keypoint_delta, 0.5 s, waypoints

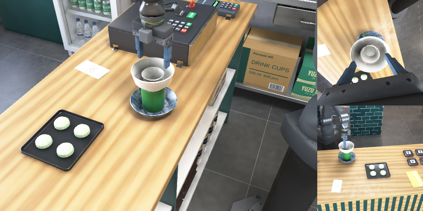R -20 532 794, 0 100 0, 82 0 -57, 87. Camera 729, -1 67 74, 100 1 0

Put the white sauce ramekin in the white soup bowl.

R510447502489499508511499493
